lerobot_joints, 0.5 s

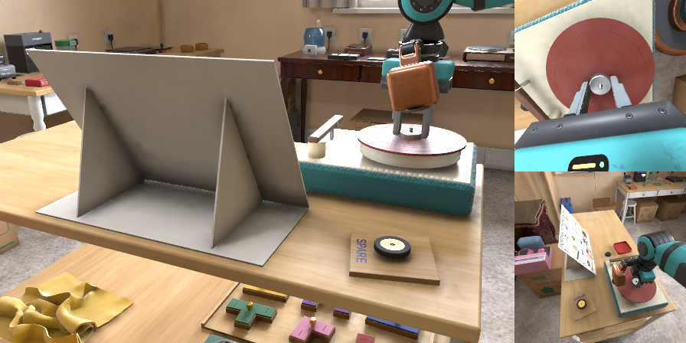R joints -1 -5 108 0 77 -79, 601 10 109, 0 0 -100, -98 18 0, 38. Camera 604 861 341, 30 -88 -36, -95 -32 -2
{"j1.pos": -1.1, "j2.pos": -5.0, "j3.pos": 108.3, "j4.pos": -0.2, "j5.pos": 76.5, "j6.pos": -78.6, "grip.pos": 34}

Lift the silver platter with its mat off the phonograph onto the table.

{"j1.pos": -1.1, "j2.pos": -5.3, "j3.pos": 105.7, "j4.pos": -0.2, "j5.pos": 79.6, "j6.pos": -78.6, "grip.pos": 25}
